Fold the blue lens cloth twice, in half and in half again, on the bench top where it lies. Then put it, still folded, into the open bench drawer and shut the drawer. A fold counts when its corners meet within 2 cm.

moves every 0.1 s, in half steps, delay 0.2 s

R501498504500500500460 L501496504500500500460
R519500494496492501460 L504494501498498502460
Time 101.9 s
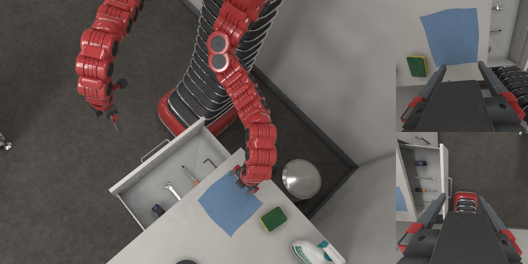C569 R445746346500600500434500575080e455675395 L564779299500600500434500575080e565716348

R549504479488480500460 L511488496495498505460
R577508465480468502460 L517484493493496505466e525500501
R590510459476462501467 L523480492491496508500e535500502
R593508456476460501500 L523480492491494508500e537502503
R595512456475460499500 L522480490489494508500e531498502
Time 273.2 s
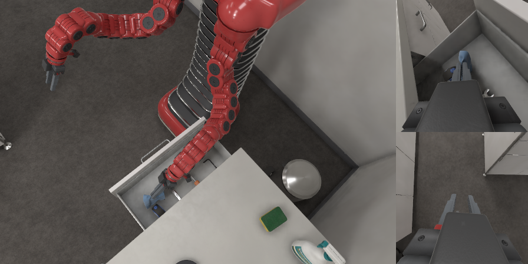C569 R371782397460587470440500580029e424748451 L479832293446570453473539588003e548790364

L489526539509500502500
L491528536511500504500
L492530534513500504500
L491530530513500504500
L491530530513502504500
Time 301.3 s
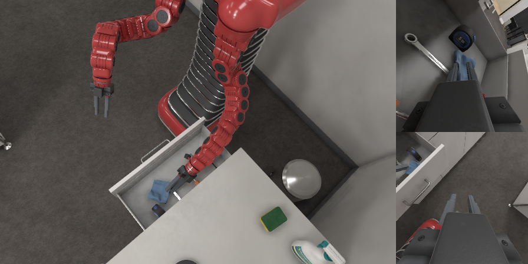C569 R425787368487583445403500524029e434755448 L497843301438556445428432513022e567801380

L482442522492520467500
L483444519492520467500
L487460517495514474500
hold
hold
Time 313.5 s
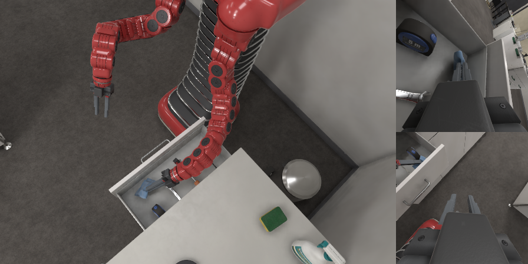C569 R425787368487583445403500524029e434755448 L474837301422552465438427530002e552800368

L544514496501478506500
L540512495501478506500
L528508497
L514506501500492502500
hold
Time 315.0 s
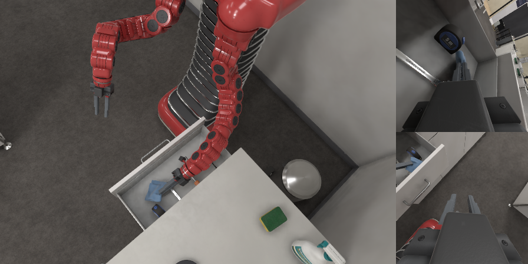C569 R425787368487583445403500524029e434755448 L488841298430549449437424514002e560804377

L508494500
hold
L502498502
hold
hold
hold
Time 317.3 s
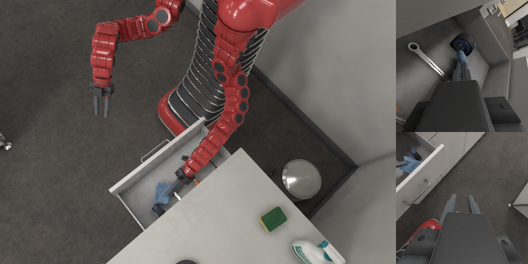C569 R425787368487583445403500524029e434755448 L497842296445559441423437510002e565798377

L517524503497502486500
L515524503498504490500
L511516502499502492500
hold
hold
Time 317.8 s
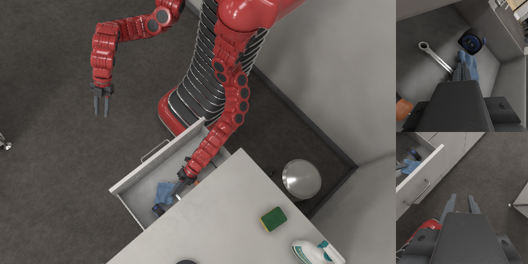C569 R425787368487583445403500524029e434755448 L500847297449563441418445512002e565798377

hold
L498496502500500500520
L496494503
L494492503
L494492503
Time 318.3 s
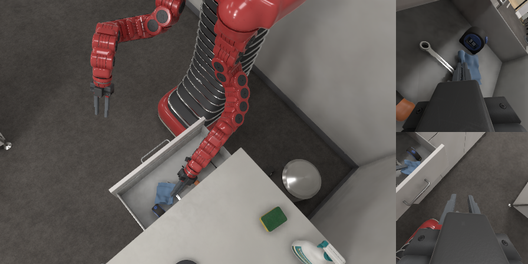C569 R425787368487583445403500524029e434755448 L501848297450563441417446512010e565798377

L496492503
L499490504
L501486508
L504482511
L509476517
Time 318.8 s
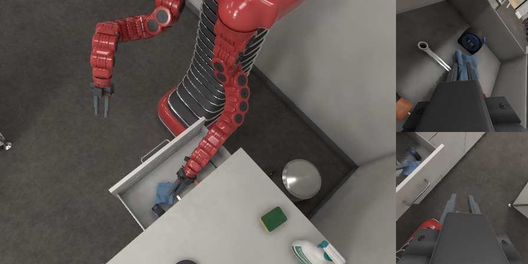C569 R425787368487583445403500524029e434755448 L500847297450563441417446512022e565798377

L512470520
L511464524500504498500e525474505
L501462526499508496500
L479462530498516488500
L460468528499522482500
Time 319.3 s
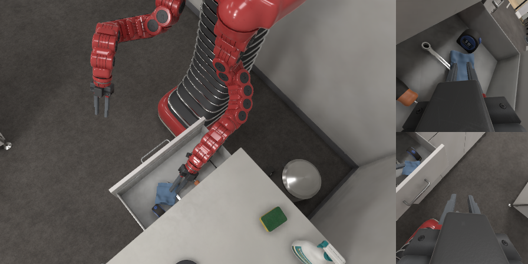C569 R425787368487583445403500524029e434755448 L502841301450564441416447513022e568795378

L447484522508528478500
L446500516518530478500
L447512512527528481500
L447516510529526480500
L447522512529526480500
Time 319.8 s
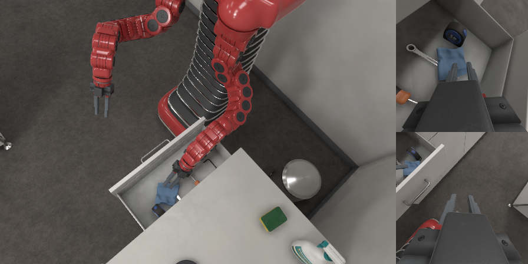C569 R425787368487583445403500524029e434755448 L493838305450573453414457525022e565789373

L448520514527526481500
R501498504 L466514513520518486500
hold
hold
hold
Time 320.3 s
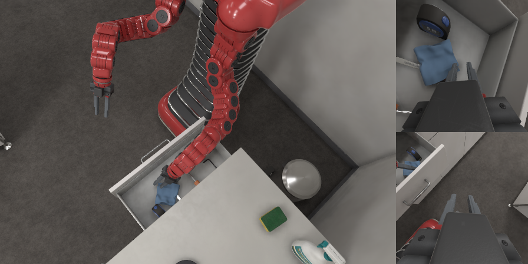C569 R425787368487583445403500524029e434755449 L483842307453585477414462533022e549786362

hold
L491508498500500500493
L483518495
L479526496
L481528495
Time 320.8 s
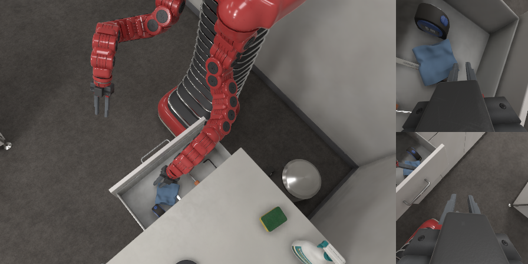C569 R425787369487583445403500524029e434755449 L483843307454586477414462533015e547786361

L487524498
L494518499
L498512500
L498512502
L500512502
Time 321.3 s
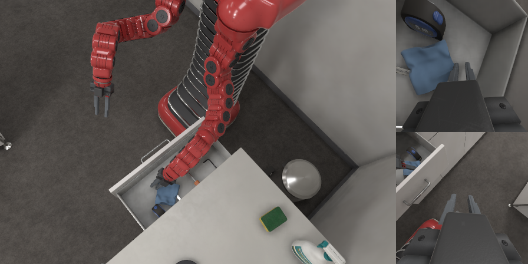C569 R425787369487583445403500524029e434755449 L479849306454586478414462533015e542788361

L500512502
L502508502
hold
hold
hold
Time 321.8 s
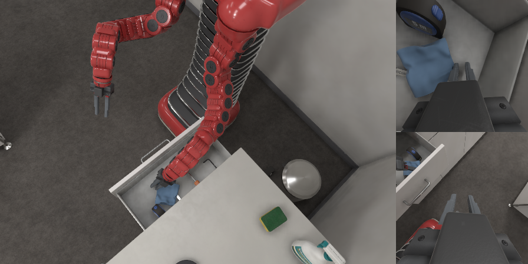C569 R425787369487583445403500524029e434755449 L479851306454586477414462533015e541790361

L503498504
L505498507
L508498511
L510498512
L510498512
L508498511
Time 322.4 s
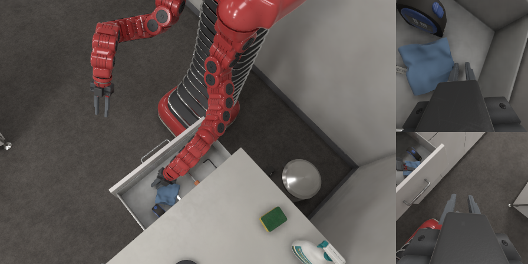C569 R425787369487583445403500524029e434755449 L480851307454586477413462533015e543790362

hold
hold
hold
L501498508500504500500
L507498513500508500500
L510498519500510500500
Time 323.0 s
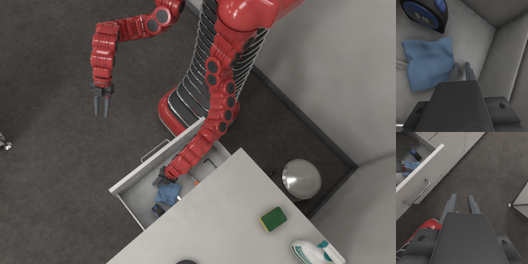C569 R425787369487583445403500524029e434755449 L481851309454586477413462533015e544790363

L512498518500510500500
L512498520500510500500
L512498520500512500500
L512498520500512500500
L512498520500512500500
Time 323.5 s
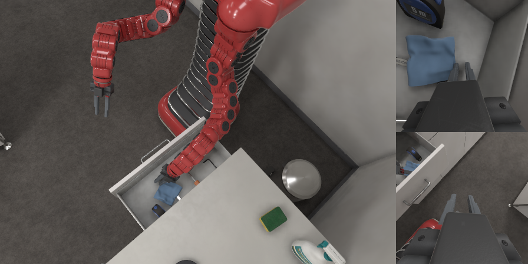C569 R425787369487583445403500524029e434755449 L483851312453586480416463539015e547791364

L512498520502510500500
L512498518502510500500
L507498513
hold
hold
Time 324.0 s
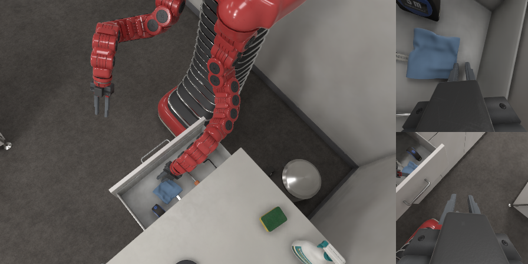C569 R425787369487583445403500524029e434755449 L486851316452586484419463545015e551791365

hold
L500488502
L500478502498502500500
L500466500494504503500
L500460498491506506500
L498454498486510511500
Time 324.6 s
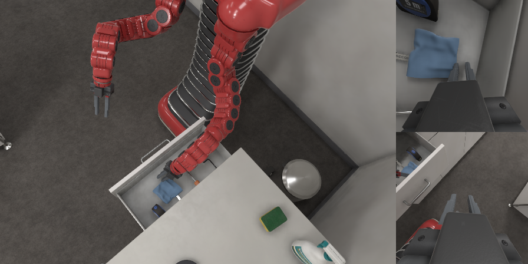C569 R425787369487583445403500524029e434755449 L486849316451586484420463547015e552791365

L495452497482512514500
L494464499486510511500
hold
L498492500
hold
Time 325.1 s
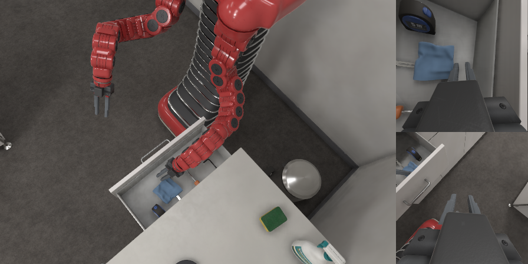C569 R425787369487583445403500524029e434755449 L485841316445581480425463555015e557789366

hold
L501508504489506508500
L501520508480512514500
L502530510475516517500
L500530510473518519500
L496530511473516519500
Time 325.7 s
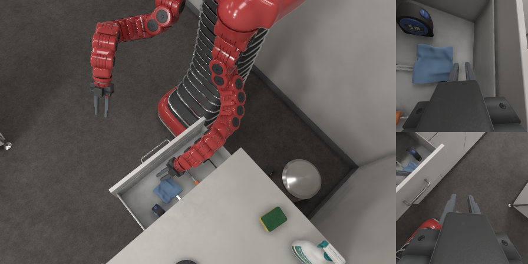C569 R425787369487583445403500524029e434755449 L485843316439576477430463561015e558792369

L494526509473514521500
L495518507
L497508505489504508500
hold
hold
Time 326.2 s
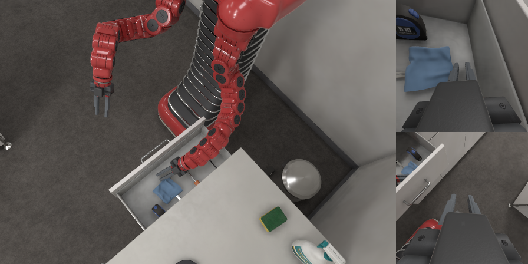C569 R425787369487583445403500524029e434755449 L484849317428563472442465574015e562802377

hold
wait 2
L500488488509498494497
L499478474518498488500
L499474462521496484500
L500480457519496484500
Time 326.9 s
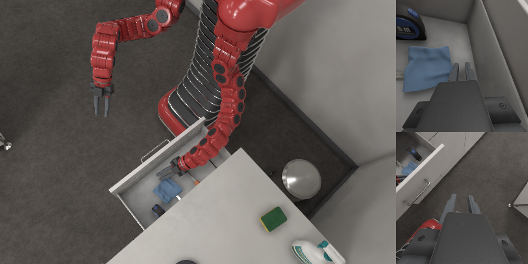C569 R425787369487583445403500524029e434755449 L484849317428563472442466574012e562802377

L503496463
L500504469507498495500
L503516483
L503520493
L502516500
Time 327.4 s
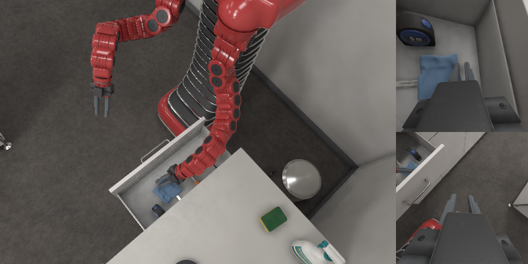C569 R425787369487583445403500524029e434755449 L484846309434572479437462568012e555795366

L500512500
L500508502
hold
hold
hold
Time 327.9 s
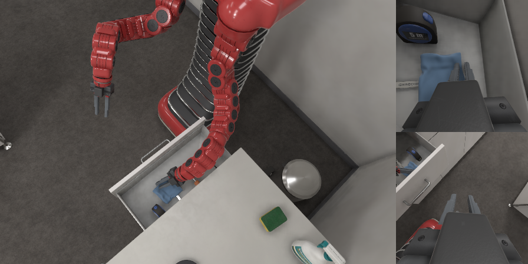C569 R425787369487583445403500524029e434755449 L484850308435573480437462568012e553796365

L500500500
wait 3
L495500505
L489500508
L483500509
L481500510
L479500510
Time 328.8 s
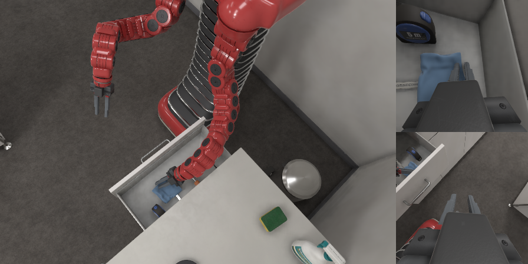C569 R425787369487583445403500524029e434755449 L483851308435573479437463568012e553797366

L480500512
L480500512
L480500512
L479500510
L481500510
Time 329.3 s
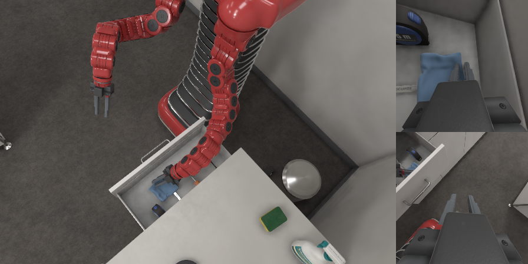C569 R425787369487583445403500524029e434755449 L479851310435573479436463568012e551797366

L485500509
hold
hold
hold
L500488502
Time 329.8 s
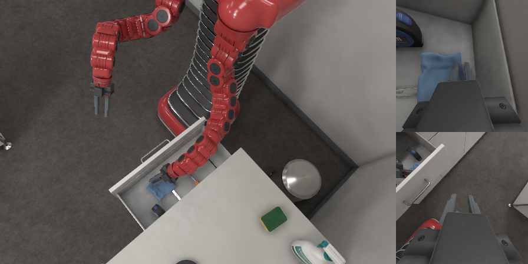C569 R425787369487583445403500524029e434755449 L476851312435573479436463568012e549797367

L500478502
L506468499498498498500
L515466495493496497500
L530468486489490494500
L541468478484486493500e534478508
L546470473482482491500
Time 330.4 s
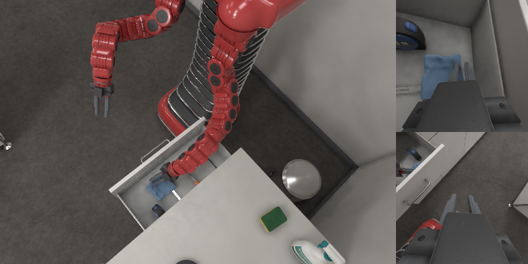C569 R425787369487583445403500524029e434755449 L477846311436573477435465567012e551796367

L547474471482482489500
L551484468481482487500
L547488467483482485500
L532494476
hold
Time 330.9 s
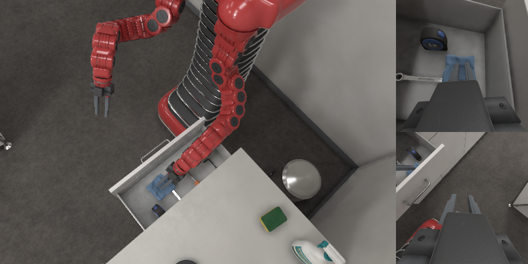C569 R425787369487583445403500524029e434755449 L487841305446574459424479562012e558791369

L506498499498498498500
L502498502
hold
L502500500500500500522
L505508493500506498500
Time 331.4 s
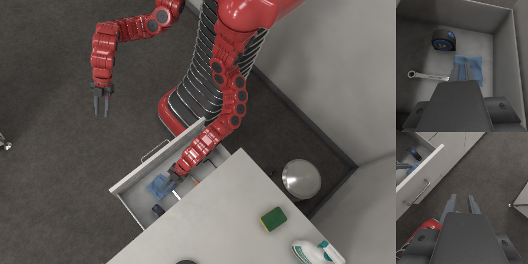C569 R425787369487583445403500524029e434755449 L490841302451574454421484559012e559790369

L510518486500510498500
L513524483498512498500
L512526486498510498500
L511528492
L506526497
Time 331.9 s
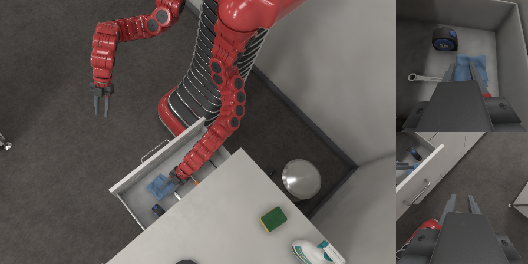C569 R425787369487583445403500524029e434755449 L492844300449574457424485564034e558791368

L502526500
L504524499
hold
L504508501
hold
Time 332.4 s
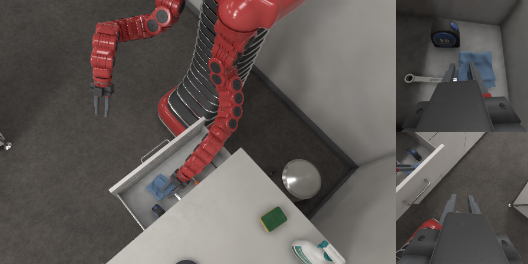C569 R425787369487583445403500524029e434755449 L493851298449574457425486565034e557794368

hold
hold
L500498502495500493500
L500500502489500486500
L500502502484500481500
L500502500482500481500
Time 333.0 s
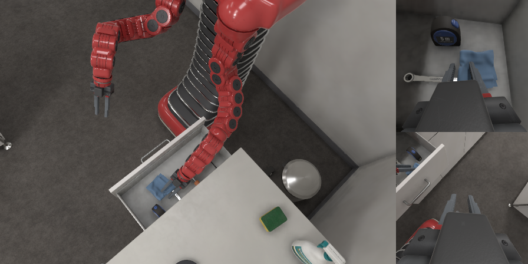C569 R425787369487583445403500524029e434755449 L493851298449575457425487565034e557795369

L500500500487500486500
hold
hold
hold
L498500502500500500497
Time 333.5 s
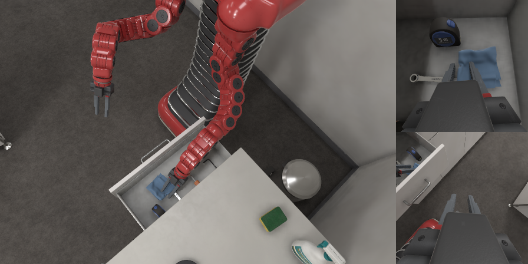C569 R425787369487583445403500524029e434755449 L493852298458575449425502566034e555794370

L498500502500500500496
L497500505
L497500505500500500497
L497500505
L497500505500500500497
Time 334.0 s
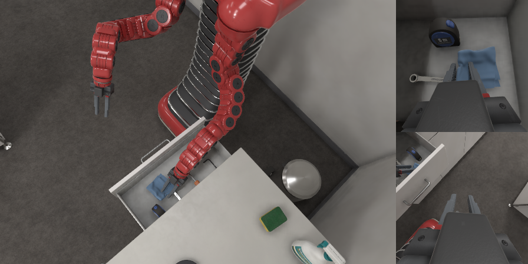C569 R425787369487583445403500524029e434755449 L492852299458575449425502566027e555794370

L497500505
L497500505500500500497
L497500505
L497500505500500500497
L497500505
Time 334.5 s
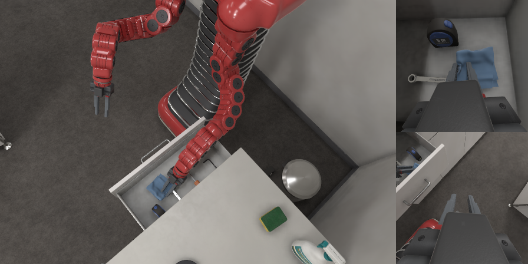C569 R425787369487583445403500524029e434755449 L492852299458575449424502566021e554794370

L497500505500500500497
L495500505
L495500505500500500497
L495500507
L495500507500500500497
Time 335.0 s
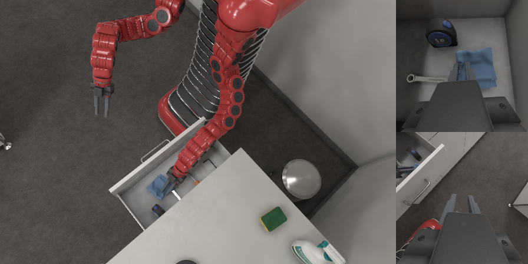C569 R425787369487583445403500524029e434755449 L491852300458575449424502565012e554794371

hold
L495500505500500500497
hold
hold
hold
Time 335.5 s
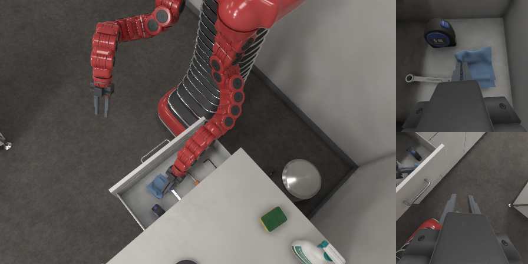C569 R425787369487583445403500524029e434755449 L490852301458575449424503565004e554794371

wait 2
L497486505502500502500
L495470507
L493456505502500502495
L495452505502500502500
L491450506503502504500
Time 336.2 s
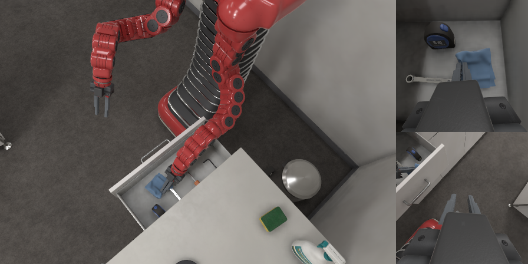C569 R425787369487583445403500524029e434755449 L489849301458575449424502565003e554794371

L489448506503502506500e506472487
L487450508
L487448508505500505500e498480488
L485446509505500505500e490494492
L481442508505500505500
